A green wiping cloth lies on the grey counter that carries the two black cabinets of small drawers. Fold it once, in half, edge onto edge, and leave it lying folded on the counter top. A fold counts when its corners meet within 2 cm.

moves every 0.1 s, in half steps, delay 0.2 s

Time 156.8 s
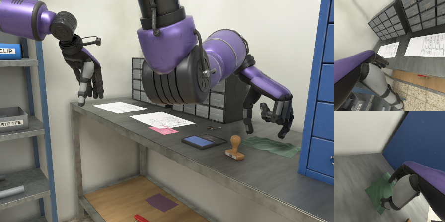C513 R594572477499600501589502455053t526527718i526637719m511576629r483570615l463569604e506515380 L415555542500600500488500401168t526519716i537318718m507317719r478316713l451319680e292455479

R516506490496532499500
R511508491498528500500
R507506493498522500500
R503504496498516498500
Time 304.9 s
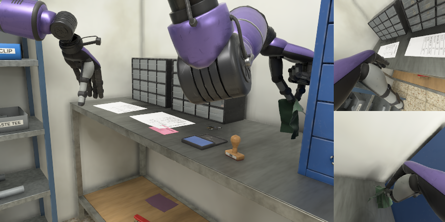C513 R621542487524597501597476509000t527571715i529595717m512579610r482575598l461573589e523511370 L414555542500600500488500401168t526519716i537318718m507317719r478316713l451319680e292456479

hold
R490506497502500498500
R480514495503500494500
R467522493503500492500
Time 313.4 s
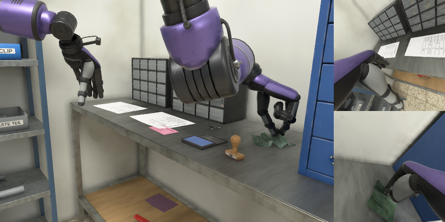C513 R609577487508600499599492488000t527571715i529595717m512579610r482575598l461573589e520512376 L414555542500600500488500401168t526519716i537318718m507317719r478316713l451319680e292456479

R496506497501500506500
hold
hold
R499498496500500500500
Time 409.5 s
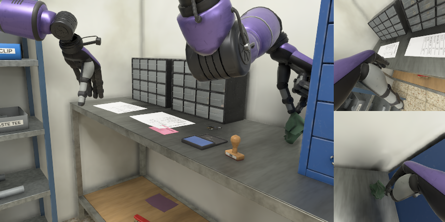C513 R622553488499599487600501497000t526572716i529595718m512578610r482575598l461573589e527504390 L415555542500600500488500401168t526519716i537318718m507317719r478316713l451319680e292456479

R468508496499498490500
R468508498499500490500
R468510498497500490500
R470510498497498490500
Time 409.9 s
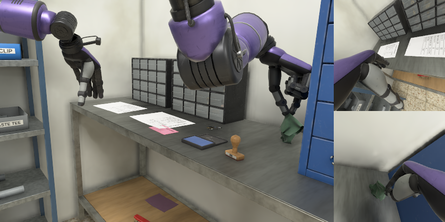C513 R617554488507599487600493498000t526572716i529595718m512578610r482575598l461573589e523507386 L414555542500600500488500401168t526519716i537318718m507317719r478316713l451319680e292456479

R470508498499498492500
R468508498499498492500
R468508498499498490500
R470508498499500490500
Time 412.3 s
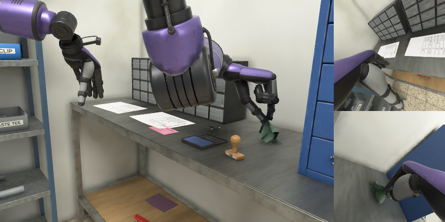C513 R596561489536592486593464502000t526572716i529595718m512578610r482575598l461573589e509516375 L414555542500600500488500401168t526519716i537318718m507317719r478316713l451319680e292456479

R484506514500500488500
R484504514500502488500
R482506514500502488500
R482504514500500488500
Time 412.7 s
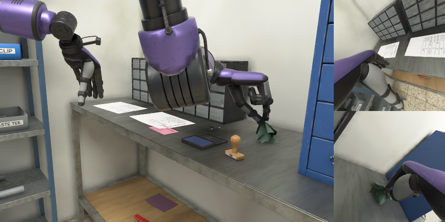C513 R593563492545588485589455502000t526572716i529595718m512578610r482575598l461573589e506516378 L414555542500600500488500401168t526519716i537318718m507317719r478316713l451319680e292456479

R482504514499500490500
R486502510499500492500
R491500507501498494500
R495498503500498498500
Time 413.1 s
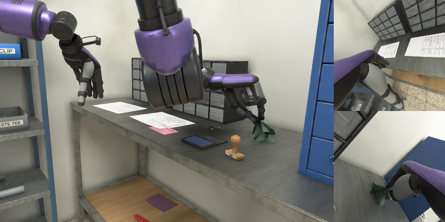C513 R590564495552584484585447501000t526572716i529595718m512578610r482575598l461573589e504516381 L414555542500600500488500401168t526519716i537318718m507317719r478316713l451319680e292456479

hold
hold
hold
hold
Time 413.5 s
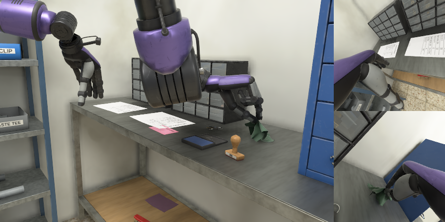C513 R589564496555582484583445502000t526572716i529596718m512578610r482575598l461573589e503516382 L414555542500600500488500401168t526519716i537318718m507317719r478316713l451319680e292456479

hold
R505500495501500506500
R509500495504502513500
R517502494505502521500
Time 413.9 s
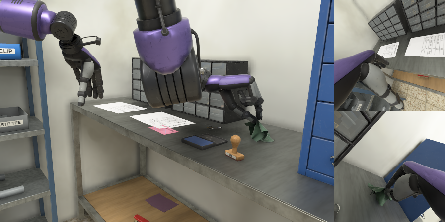C513 R589564496553583484584447502000t526572716i529596718m512578610r482575598l461573589e503516382 L414555542500600500488500401168t526519716i537318718m507317719r478316713l451319680e292456479

R519504495506502527500
R521504493506502531500
R521504495506502531500
R521504495508502529500
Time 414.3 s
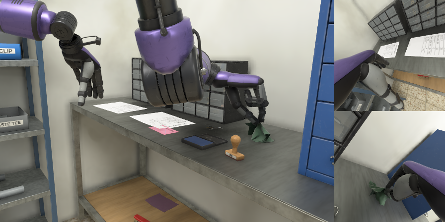C513 R592566496536592487593464498000t526572716i529595718m512578610r482575598l461573589e505515383 L414555542500600500488500401168t526519716i537318718m507317719r478316713l451319680e292456479

R521506493508502527500
R521508491506502527500
R519508493507502525500e525480536
R515508494506500517500
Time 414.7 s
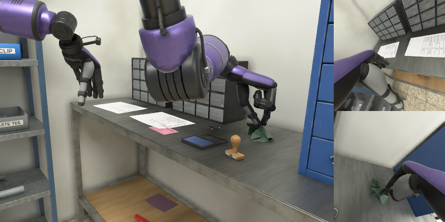C513 R595569495514599491599486496000t526572716i529595718m512578610r482575598l461573589e507514385 L414555542500600500488500401168t526519716i537318718m507317719r478316713l451319680e292456479

R511510495505500507500
R509510493506500503500
R507512493506500501500
R507512493506498503500
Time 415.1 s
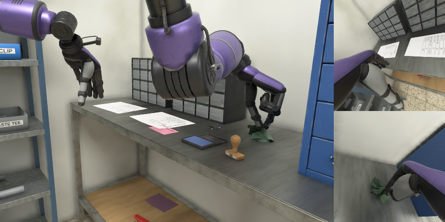C513 R597571495504600495600496496000t526572716i529595718m512578610r482575598l461573589e510513385 L414555542500600500488500401168t526519716i537318718m507317719r478316713l451319680e292456479

R507514495
R507514495504500503500
R505514495506500503500
R503510494
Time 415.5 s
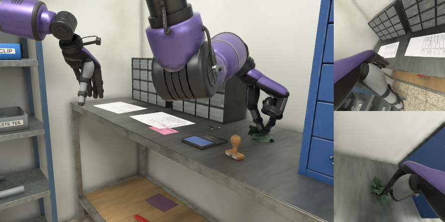C513 R599575495501600498600499496000t526572716i529595718m512578610r482575598l461573589e511513383 L415555542500600500488500401168t526519716i537318718m507317719r478316713l451319680e292456479

R503508494504500501500
hold
hold
hold
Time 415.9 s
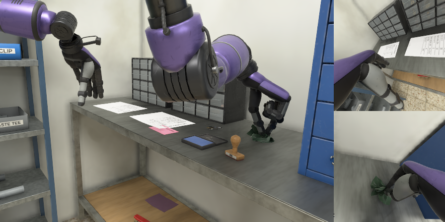C513 R599577494500600500600500497000t526572716i529595718m512578610r482575598l461573589e511514381 L414555542500600500488500401168t526519716i537318718m507317719r478316713l451319680e292456479

hold
hold
Rt502511496i502488496m500499503r500499503l501499503
Rt501499499i500499499m499500508r500499507l501498505
Rt500491501i499506501m499496514r501494512l502496512
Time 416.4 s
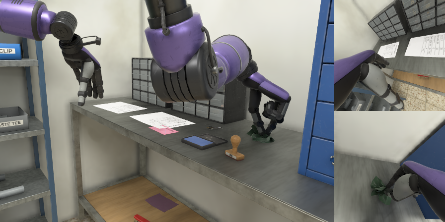C513 R599577494500600500600500497000t526572716i529595718m512578610r482575598l461573589e510514381 L414555542500600500488500401168t526519716i537318718m507317719r478316713l451319680e292456479

Rt500490502i499508502m499499515r500497513l501498507
Rt500491502i499507502
Rt500494501i499505500m500500504r500500504l500500503
Rm500500502r500500502
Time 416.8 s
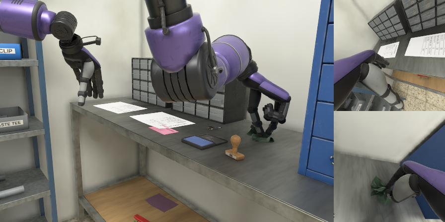C513 R599577494500600500600500497000t526564717i528601719m511575625r483570611l462569600e510514381 L414555542500600500488500401168t526519716i537318718m507317719r478316713l451319680e292456479

Ri499502500l501500503
Rl501499502
Rt500497500i499504500
R498496498l501499501
R498492498t500497500
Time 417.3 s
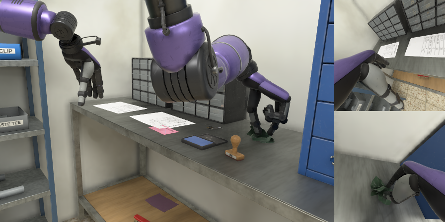C513 R599577494500600500600500497006t526559718i527605720m511576630r483570616l462569603e510514381 L414555542500600500488500401168t526519716i537318718m507317719r478316713l451319680e292456479

R498488498t500496500i499505500
R501484496
R500482498t500495500i499506500
R500478498
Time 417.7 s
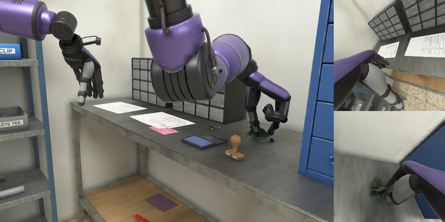C513 R599576494500600500600500497011t526555718i527608719m511577630r483570616l463568604e510514381 L414555542500600500488500401168t526519716i537318718m507317719r478316713l451319680e292456479

R498474498t500495500i500507501
R498472498i500505501m499500500
R498472498t500494500i500507500
R500470498t500498500i500503500
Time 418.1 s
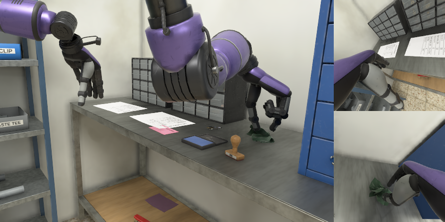C513 R599571494501600501600499497019t526549718i527613719m511577630r483570616l463568604e511514382 L414555542500600500488500401168t526519716i537318718m507317719r478316713l451319680e292456479

R500472498t501494500i501506500
R500476498t501497500i501504500m499500500
R500482498t500494500i500506500
R501488496t500496500
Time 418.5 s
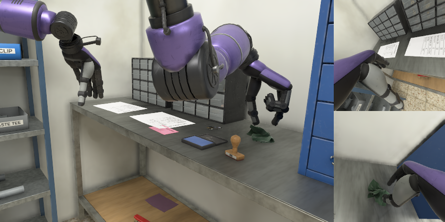C513 R599565494501600501600499497027t526544718i528619720m510577630r483570616l463568604e511513382 L414555542500600500488500401168t526519716i537318718m507317719r478316713l451319680e292456479

hold
R498498498
Rm499500500
hold
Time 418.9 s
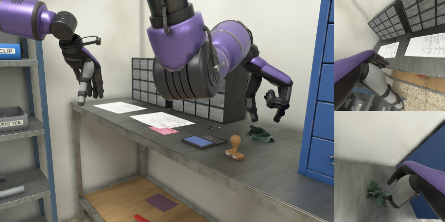C513 R599563494500600500600500497036t526539718i528625720m509577630r483570616l463568604e511513383 L414555542500600500488500401168t526519716i537318718m507317719r478316713l451319680e292456479

R500498498500498500500t500502500
R498500500500492500500t500506499i500497499m500500498r500500498l500500499
R497502504500484500500t500502500i500498500m500499500r500500499l500500501
R495504505500474502500i500499500r500500501l500500501
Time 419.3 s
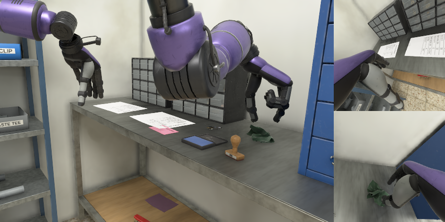C513 R599563495500600500600500499033t526541718i529624719m509577630r483570615l463568604e512513382 L414555542500600500488500401168t526519716i537318718m507317719r478316713l451319680e292456479

R495504507500468502500m498500501r500500501e530494488
R495506507502464500500
R497508508504464501500i501500500
R495508507504464503500
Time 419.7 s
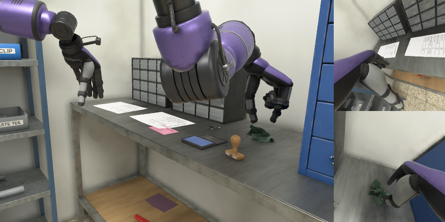C513 R598564497500600498598500518033t526541718i529623720m508576630r483570616l462568605e515513378 L414555542500600500488500401168t526519716i537318718m507317719r478316713l451319680e292456479

R497508506504464503500i501500500m499500500
R497510504504464503500i499500500
R498510502504466503500
R498510500504476503500m499500500
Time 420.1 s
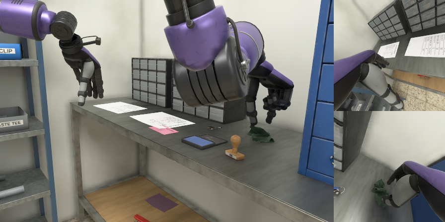C513 R597567499500600497588502547033t526541718i531623720m507576630r483570616l462568605e523512368 L414555542500600500488500401168t526519716i537318718m507317719r478316713l451319680e292456479

R498508500504488501500i499500500
R498506498
R500502498i500500499m499500500
hold
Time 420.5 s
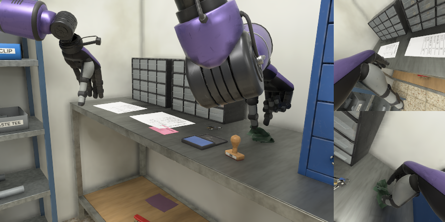C513 R597569499499600497581502558033t526541718i531623720m507576630r483570616l462568605e527511364 L414555542500600500488500401168t526519716i537318718m507317719r478316713l451319680e292456479

Rm498500500
hold
Ri500500501
R498500498t500498500i503502501
R498510498
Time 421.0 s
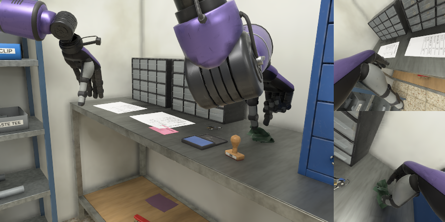C513 R597570499499600499582501557033t526541718i532624719m505576629r483570616l462568605e526512364 L414555542500600500488500401168t526519716i537318718m507317719r478316713l451319680e292456479

R498520498502500500500t500498500
R498524498
R499522496
R499522496
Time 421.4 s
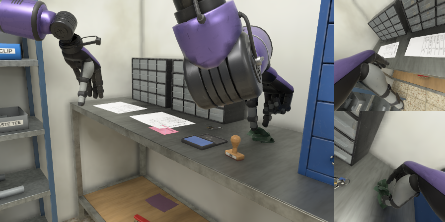C513 R597572499499600499582502557036t526539718i536626720m505576629r483570616l462568605e526512363 L414555542500600500488500401168t526519716i537318718m507317719r478316713l451319680e292456479

R499522496i499500500
R498518498
R500512498i498500500m501500501
R500506498i498500500m502500501
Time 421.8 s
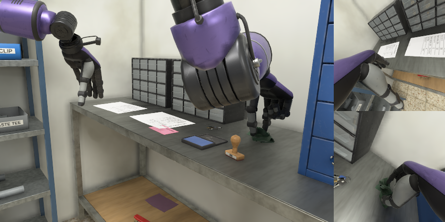C513 R597577499499600499582502558036t526538718i535626720m505576629r483570616l462568605e525513363 L414555542500600500488500401168t526519716i537318718m507317719r478316713l451319680e292456479

Ri498500500
Ri498499500m502501500
Ri498499500
Rt500498500i498501500m502501500
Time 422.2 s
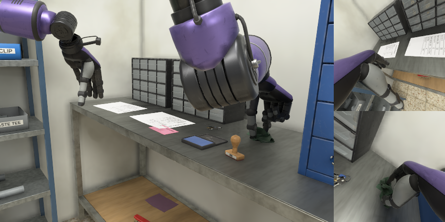C513 R597579499499600499582501557036t526538718i533627720m507575630r483570616l462568605e524513363 L414555542500600500488500401168t526519716i537318718m507317719r478316713l451319680e292456479

R500502498
R501504496i499501500
R499506496i498500500
R499506496
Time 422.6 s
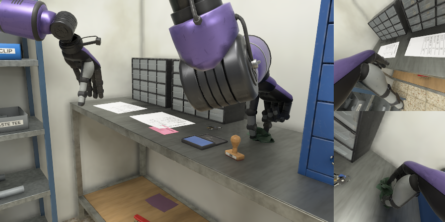C513 R597580499499600499582501557039t526537718i531627720m509576630r483570616l462568605e524513363 L414555542500600500488500401168t526519716i537318718m507317719r478316713l451319680e292456479

R499508496i497500500m501500500
Ri496500500
Ri496500499
R501510494500502502500i496500499m501500500
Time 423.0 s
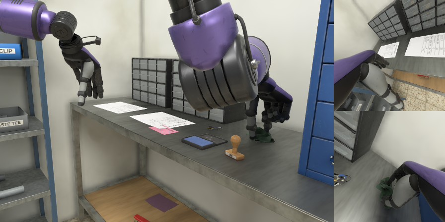C513 R597580500500600500582500558039t526537718i529627720m509576630r483570616l462568605e524513363 L414555542500600500488500401168t526519716i537318718m507317719r478316713l451319680e292456479

R501510494500506502500
R501510494500508502500
R501510496498508500500
R499510494498508500500t500498500i499503501
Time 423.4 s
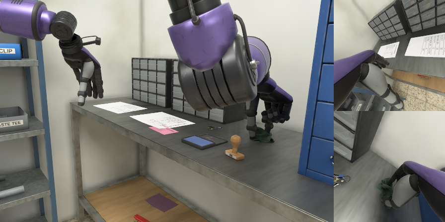C513 R597580499499600500583501556039t526536718i525627719m511576630r483570616l462568605e523513363 L414554542500600500488500401168t526519716i537318718m507317719r478316713l451319680e292456479

R499510494498510500500i499504501
R499510494498508500500t500497500i499505501
R501510494498508500500t500495500i499507501
R501510492498508502500t501497500i500505500
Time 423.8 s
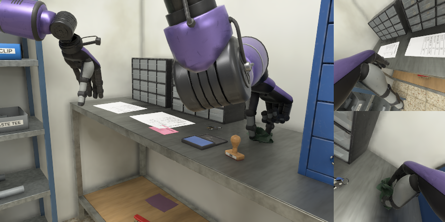C513 R597580499499600501586500551040t526535718i525627719m511576629r483570616l462568605e521514365 L414555542500600500488500401168t526519716i537318718m507317719r478316713l451319680e292456479

R501510492498508502500t501494500i500509500
R501512492498506502500t501498500i500506500
R501510492498506502500t501493500i500510500
R501510492498506500500t500495500i500508500
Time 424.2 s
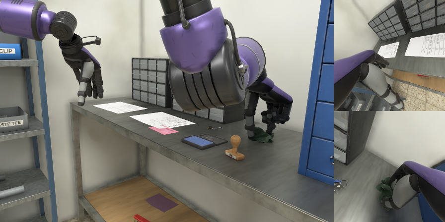C513 R597580499499600501588500547046t526532717i526631719m511576630r483570616l462568605e519514366 L414555542500600500488500401168t526519716i537318718m507317719r478316713l451319680e292456479

R501512492498506500500t500492499i500511500
R499512492498506502500t499492500
R499510492498506502500t499491500i500507500
R501510490t500492500i500508500
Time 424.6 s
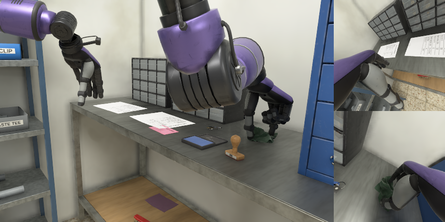C513 R598580498499600501590500543058t527525717i526641719m511576630r483570616l462568605e518515367 L414555542500600500488500401168t526519716i537318718m507317719r478316713l451319680e292456479

R501510490498504502500t500494500
R502510488498506502500t500494500i500507500
R502510488498506502500t500497500
R501508490498506500500t500496500i499505500
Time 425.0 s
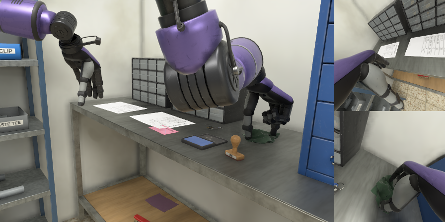C513 R598580498500600501592500540069t526516717i527647719m511576630r483570616l462568605e517515367 L414555542500600500488500401168t526519716i537318718m507317719r478316713l451319680e292456479

R501508490t500498501
R501510490498504502500t499496501i499503501
R504510488
R502510488500504500500t499497500i500503500
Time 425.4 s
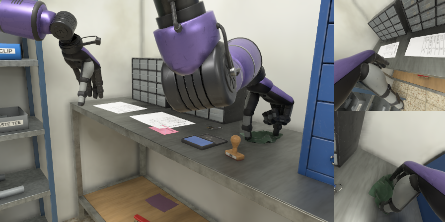C513 R599580496499600501593500537076t527512717i526653719m511576630r483570616l462568605e516515368 L414555542500600500488500401168t526519716i537318718m507317719r478316713l451319680e292456479

R502510486t500499500
R502510486498504500500t500507500i501494500m500500498r500500497l501501498
R502510486498504500500t500513500i501487500m500499494r500500495l501501495
R502510488498504500500t500512500r500500496l502501497
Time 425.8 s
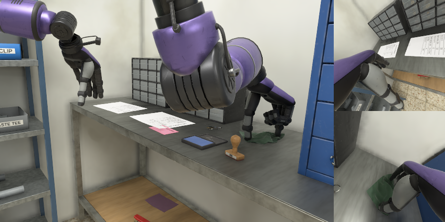C513 R599580495499600501594500535081t526509718i526656719m511576630r483570616l462568605e516515367 L414555542500600500488500401168t526519716i537318718m507317719r478316713l451319680e292456479

R502512486498504500500t500504500i500496500m500500498r500500499l501500499
R502512486t500497500i500503500m500500504r500500502l500499502
R502512484498504500500t499487500i499513500m500501506r500500504l500500503
R504512484t499495500i499505500l500500503
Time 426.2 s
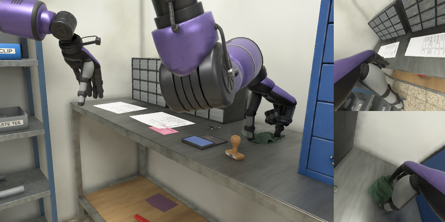C513 R600580494499600501595500532066t527518718i527645719m511575624r483570612l463569601e515516367 L414554542500600500488500401168t526519716i537318718m507317719r478316713l451319680e292456479

R504512486500502500500t499489500i499511500
R502510484500502500500t500494500i500506500
R502510484498504500500t500487500i500514500
R502510484t500492499i500508499
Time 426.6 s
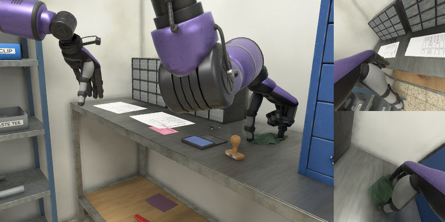C513 R601580492500600501595500530080t526509718i526654719m511576630r483570615l463569604e515516367 L414555542500600500488500401168t526519716i537318718m507317719r478316713l451319680e292456479

R502510486498502500500t500490499i500510499
R504508486500502500500t499491499i500509499
R504506486500502500500
R502504486500502500500i500503500
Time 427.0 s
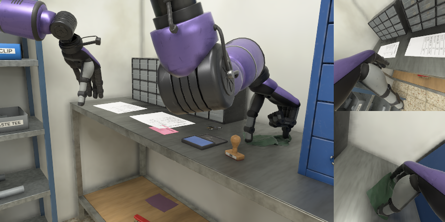C513 R601581489500600500596500528100t527496717i526668719m511576630r483570616l463569604e515516365 L414555542500600500488500401168t526519716i537318718m507317719r478316713l451319680e292456479

R502504488t500501501i500499501
Rt500508502i500492502m500500498r500500498l501500499
Rt500513502i500488502m500499494r500500495l501501496
Rt501518502i501483502r500500495l501501495
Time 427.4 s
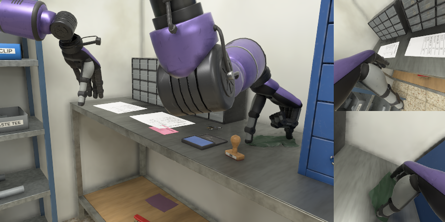C513 R602581488500600501596500527108t526491717i526674719m511576630r483570616l463569604e514516364 L414555542500600500488500401168t526519716i537318718m507317719r478316713l451319680e292456479

R500498498500500500500t501517502i501484502m500500494r500500495l501501496
R498496498t501509501i501492501m500500494r500500495l501501496
R499494496t500500499i500500499m500500495r500501495l501501496
R499484496t500495499i500506499m500500495r500501495l500501496
